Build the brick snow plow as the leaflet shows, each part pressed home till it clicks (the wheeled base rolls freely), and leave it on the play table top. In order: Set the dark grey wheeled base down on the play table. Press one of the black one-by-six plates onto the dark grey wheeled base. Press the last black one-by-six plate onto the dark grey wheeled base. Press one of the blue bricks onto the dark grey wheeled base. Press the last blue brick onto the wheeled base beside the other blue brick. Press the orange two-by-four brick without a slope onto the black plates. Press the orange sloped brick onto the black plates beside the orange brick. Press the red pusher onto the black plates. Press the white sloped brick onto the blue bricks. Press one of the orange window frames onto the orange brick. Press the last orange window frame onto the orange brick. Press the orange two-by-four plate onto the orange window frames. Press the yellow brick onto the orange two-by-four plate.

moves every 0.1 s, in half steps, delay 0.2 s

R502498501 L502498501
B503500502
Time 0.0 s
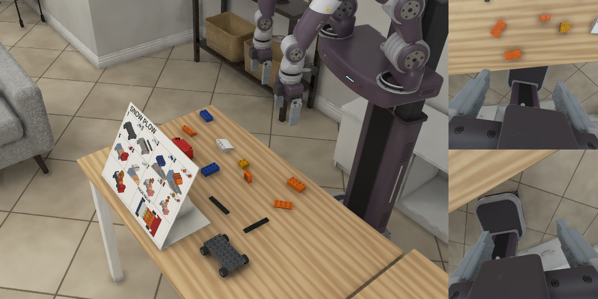C539 R537730646500600500465500594094e553605647 L551711553500600500466500594094e591597558

B512501508
L501500498 B524502516
B535503524
B545504530
B554506535
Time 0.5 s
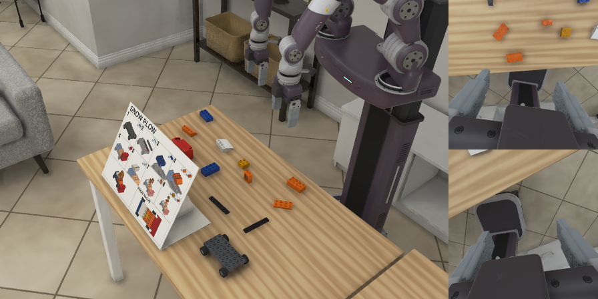C539 R529730638500600500462500592094e543605640 L546710547500600500462500592094e586597552

B559507539
B562507542
B562507542
B560506540
B555506537
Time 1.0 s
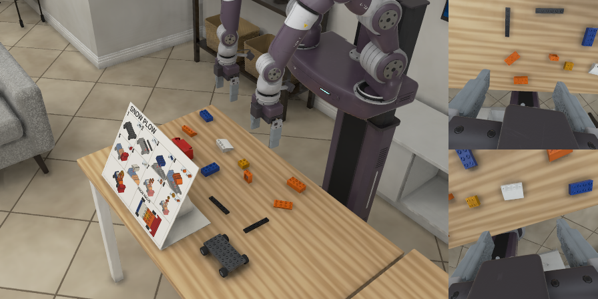C539 R498730608500600500449500586094e514605612 L528711519500600500449500586094e568597531

B548505532
B539504526
B528502519
B516501511
hold
